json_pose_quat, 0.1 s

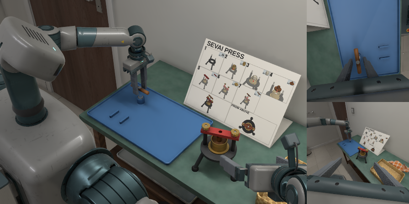R 390 -355 421, 44 69 -58, 76 -63 -16, 128. L 682 373 80, 0 0 -100, -100 -7 0, 42. Base. Camera -185 -649 1133, 52 56 -65, 71 -70 -4
{"right": {"position": [0.390, -0.355, 0.421], "rotation": [0.260, -0.818, -0.344, -0.380], "gripper": 0.128}, "left": {"position": [0.682, 0.373, 0.080], "rotation": [0.002, 0.730, -0.684, -0.001], "gripper": 0.042}, "base": [0.000, 0.000, 0.000]}

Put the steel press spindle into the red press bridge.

{"left": {"position": [0.682, 0.373, 0.081], "rotation": [0.002, 0.730, -0.684, -0.002], "gripper": 0.009}}
